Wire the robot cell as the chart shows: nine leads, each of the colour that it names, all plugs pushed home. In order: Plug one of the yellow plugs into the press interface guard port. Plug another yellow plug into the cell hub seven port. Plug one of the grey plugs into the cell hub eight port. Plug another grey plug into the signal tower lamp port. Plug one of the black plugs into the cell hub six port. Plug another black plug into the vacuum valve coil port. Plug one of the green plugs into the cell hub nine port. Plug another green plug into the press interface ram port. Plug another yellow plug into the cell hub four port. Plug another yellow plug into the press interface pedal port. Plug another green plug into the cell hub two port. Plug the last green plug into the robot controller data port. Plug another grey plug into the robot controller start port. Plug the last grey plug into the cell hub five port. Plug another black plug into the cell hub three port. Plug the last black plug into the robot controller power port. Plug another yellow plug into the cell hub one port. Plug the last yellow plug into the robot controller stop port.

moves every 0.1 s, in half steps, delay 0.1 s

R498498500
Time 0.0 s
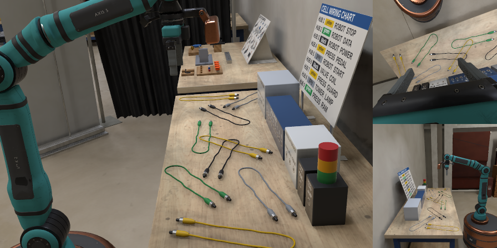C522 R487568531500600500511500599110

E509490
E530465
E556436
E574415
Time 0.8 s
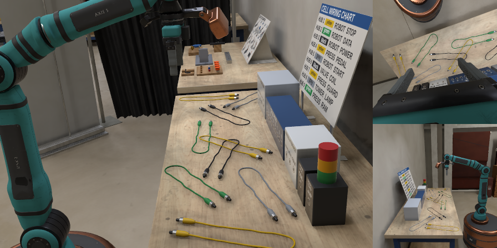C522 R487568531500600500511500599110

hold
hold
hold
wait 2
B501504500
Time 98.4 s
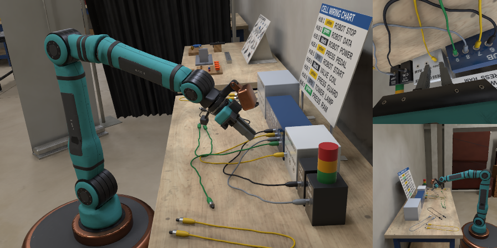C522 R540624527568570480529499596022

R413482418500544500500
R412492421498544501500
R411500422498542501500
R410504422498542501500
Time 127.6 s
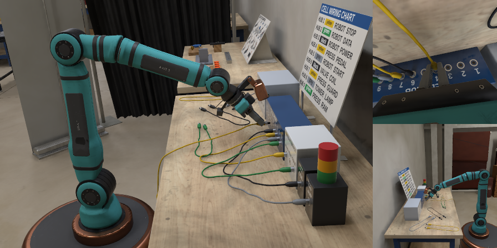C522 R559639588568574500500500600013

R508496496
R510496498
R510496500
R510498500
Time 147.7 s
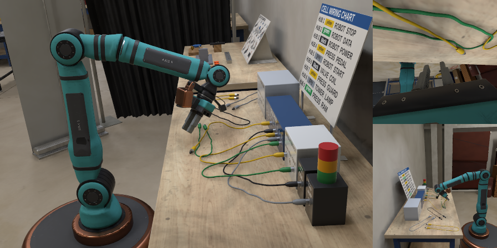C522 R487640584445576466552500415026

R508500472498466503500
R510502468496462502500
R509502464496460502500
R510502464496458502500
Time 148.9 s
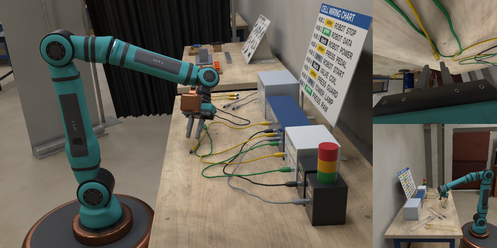C522 R493641569473572437592500461026

hold
R499500498500498500500
hold
hold
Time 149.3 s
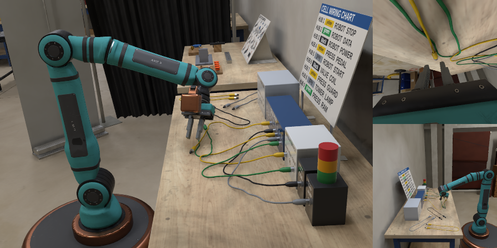C522 R493641568475572435593500464026

hold
R497500497
R495504493
R494510490
R493516488
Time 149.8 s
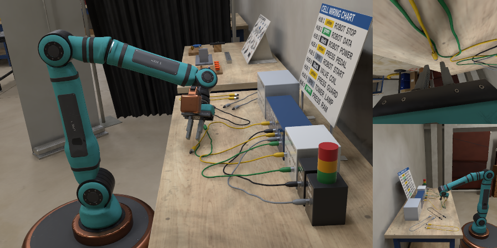C522 R493641567475572435593500464026

R492520486
R495524487
R496526491
R497526497
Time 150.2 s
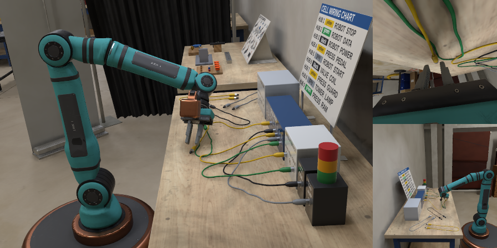C522 R492645565475572435593500464026

R490520502
R483512505
R479506506
R480504508
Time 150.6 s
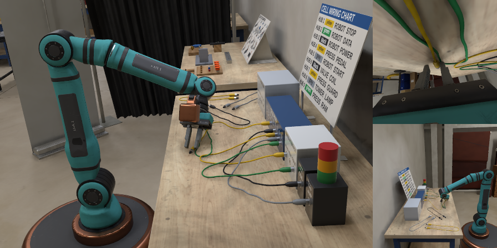C522 R490649565475572435593500464026

R486504508
R493504505
hold
hold
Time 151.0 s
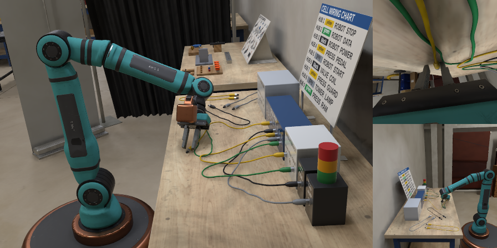C522 R488649566475572435593499464026

hold
hold
R496502501502500499474
hold
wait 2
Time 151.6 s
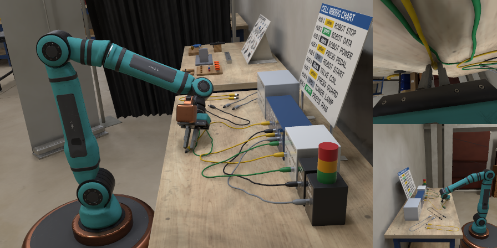C522 R488649566476572435593499464014

hold
hold
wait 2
R496484500
R497464497
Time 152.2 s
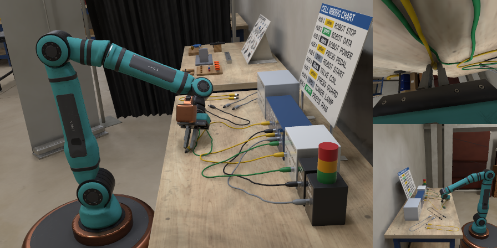C522 R488649566476572435593498464013

R505440485501492502500
R516426470500480500500
R528438455500468500500
R536454443500460500500
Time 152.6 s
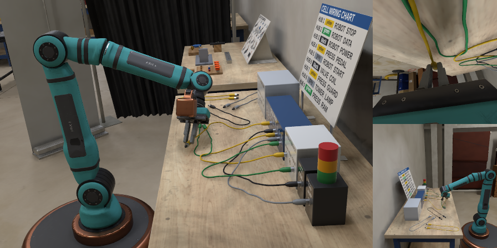C522 R489642564478572434595500468013

R540470436500454500500
R541474435500452500500
R540476435500450498500
R543478436500450498500
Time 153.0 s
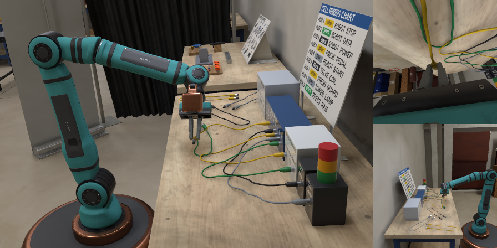C522 R496635554494573432600501491013

R543480435498450498500
R542482434498452498500
R540482435498452498500
R539480436500452498500
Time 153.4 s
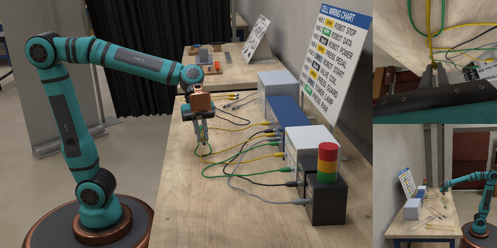C522 R503632544513573433598501520013

R541478439501450498500
R544482441501450498500
R547490446499452497500
R549500453499452497500
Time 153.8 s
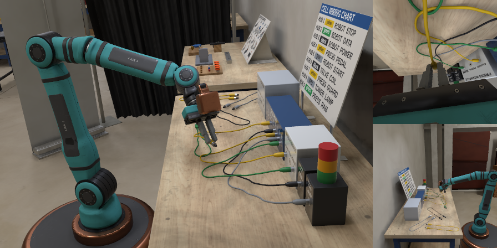C522 R509630534529573439590500543013

R550504460499452497500
R550506464501452498500
R550504464500452497500
R551504463499452499500
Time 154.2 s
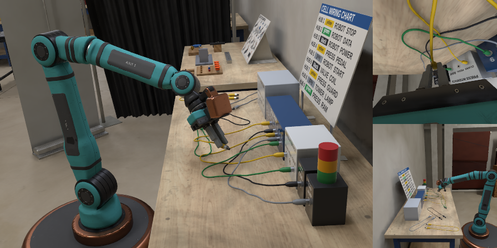C522 R519630526547573451573500569013

R552504462499452499500
R551500464500452497500
R549502466501452497500
R548502467501452497500
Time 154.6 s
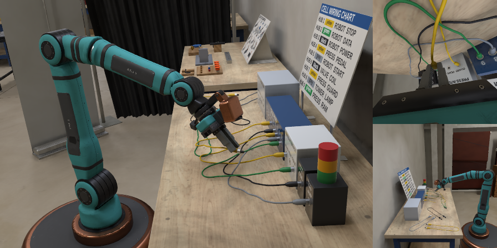C522 R528631520559573465551500586013

R550502466499452498500
R552504465499452498500
R561510468499452498500
R569520471501456498500
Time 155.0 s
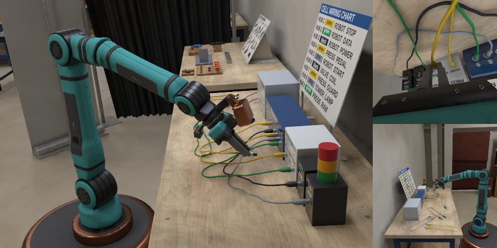C522 R536632514566573483526499597013

R573530480500466498500
R573534489500478498500
R564528497500488498500
R550518502
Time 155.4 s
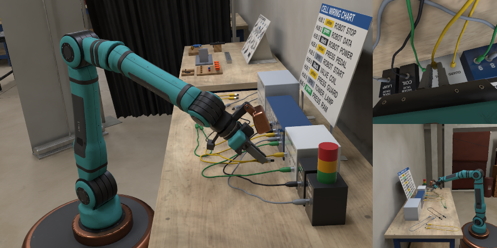C522 R548637509569573498505499600013

R528508501
R512502502
hold
hold
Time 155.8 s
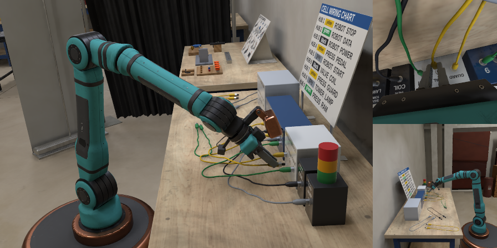C522 R555640509569572499502499600013

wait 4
R498496504
hold
hold
hold
R502494504500498500500
R508490506500496498500
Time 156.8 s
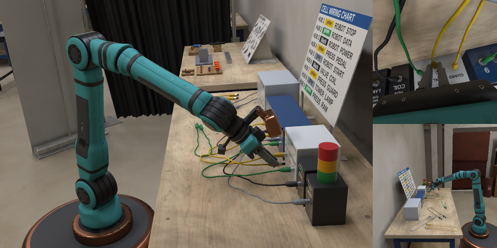C522 R555640510569572499502499600013

R510490508500496496500
R512490506500496496500
hold
hold
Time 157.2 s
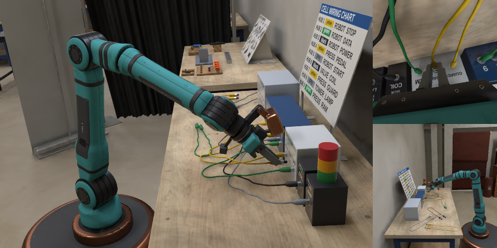C522 R557639510570571501500499600013

hold
hold
R498498504
hold
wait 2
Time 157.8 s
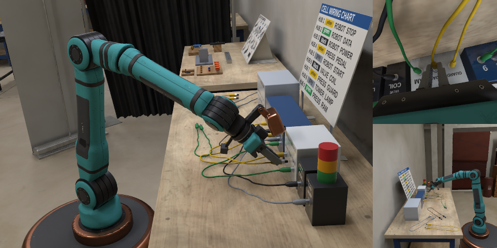C522 R557639511570571501500499600013

R502496500
R506498498
R510498500
R512498500
R510498502
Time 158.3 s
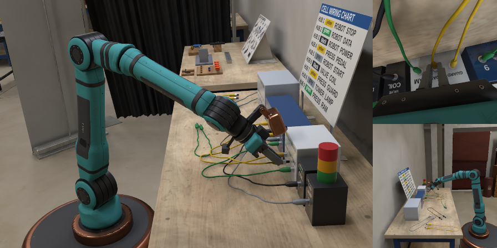C522 R559639510570571501500499600013

R510498502
R510498502
R512498502
R514498502500500498500
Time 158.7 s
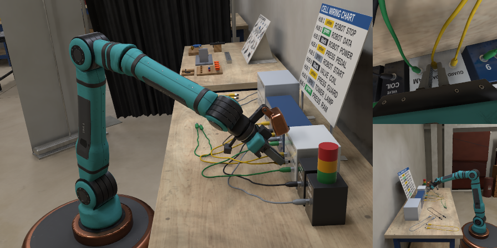C522 R560639510570571501500499600013

R516498502
R516500502500500496500
R516500502
R512498502
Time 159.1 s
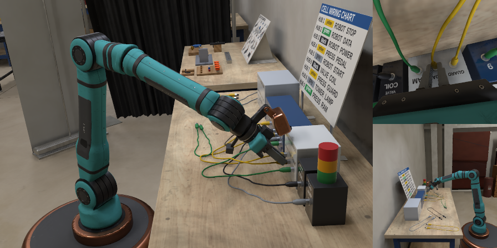C522 R562639510571571501500499600013

hold
hold
R506498504
R502498504
R498498504498498498500
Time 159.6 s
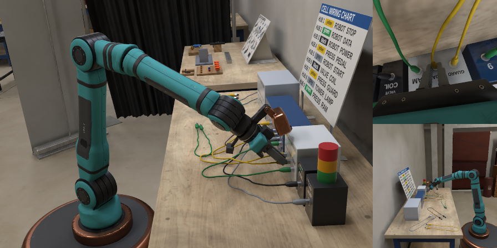C522 R562639510570571501500498600013

R496498502
R496498504500498500500
R496498504
hold
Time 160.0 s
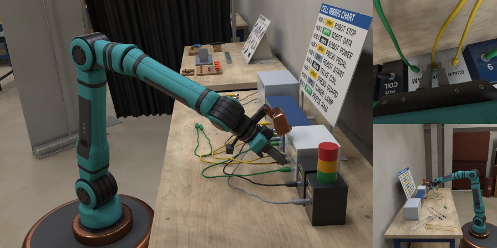C522 R562639510571571501500499600013

hold
R496498504500500500514
R496496504500500502512
hold
hold
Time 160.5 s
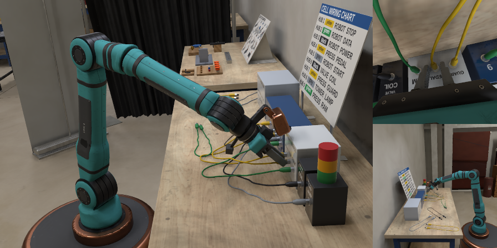C522 R561639510571571501500499600025

R492488502
R480474502
R464454516500494498500
R448438538500486498500
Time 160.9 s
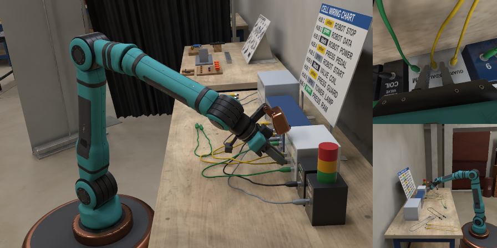C522 R561638510570571501500499600025

R438436566500476500500
R434442586500466500500
R433454602500462500500
R429462611500458500500
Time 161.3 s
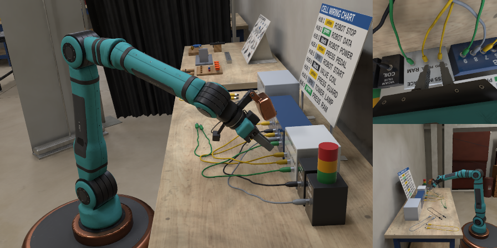C522 R551628519570571509489499599025

R429462616500458500500
R430460615500456500500
R436462610502456501500
R440468601502456501500
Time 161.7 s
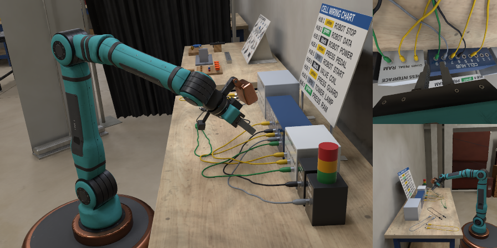C522 R540621537566571524466500594025

R447478592502454501500
R454484584502454501500
R462490580502454501500
R466494574502454501500
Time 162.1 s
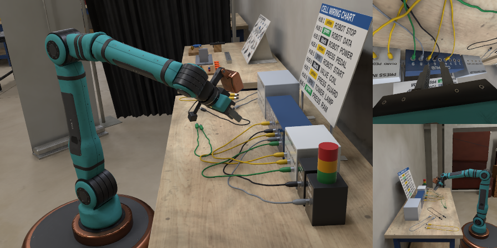C522 R530617553558571541443500582025

R466496572502454501500
R465498571501454501500
R465498573500454500500
R463498574500454500500
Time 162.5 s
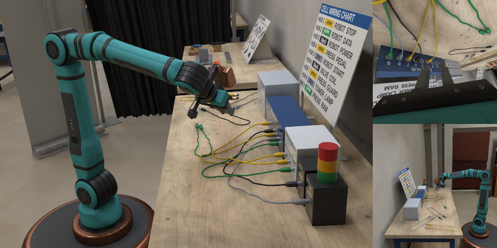C522 R525617565545571554424499565025

R465498573500454500500
R465500571501454502500
R467500571503454501500
R465500570503456501500
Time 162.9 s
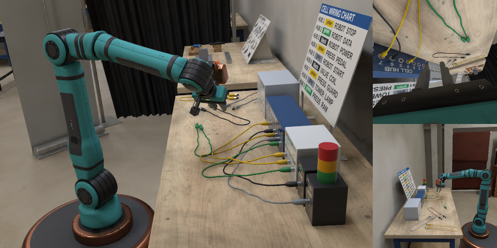C522 R520617576532571563411500546025

R464500572502456499500
R464498571500456500500
R463498572501454502500
R463498572500454502500
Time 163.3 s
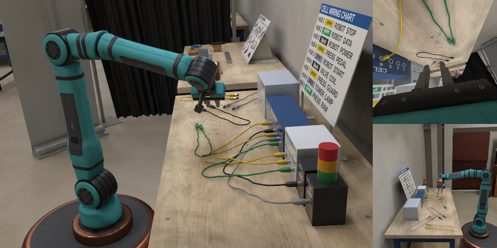C522 R513617589513571570402500518025

R466506569500458502500
R471520562500464500500
R480534546502472500500
R486540527
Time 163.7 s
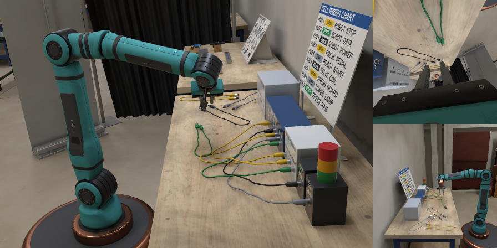C522 R508618600495571570400499494025

R493534513
hold
hold
hold
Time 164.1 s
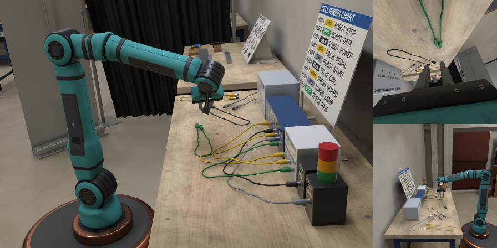C522 R506624604490570571401500487025

hold
hold
hold
R498500500
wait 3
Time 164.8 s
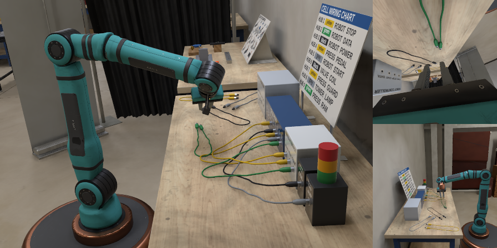C522 R506624604490570571401499487025

R496510499
R494524501
R492544503498498500500
R491558507
R491570507498496500500
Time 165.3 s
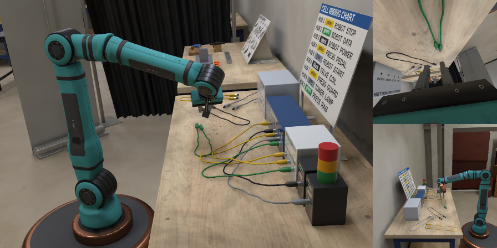C522 R506628604490570570401499487025

R491572505
R494560503
R494542501500498500500
R496522501
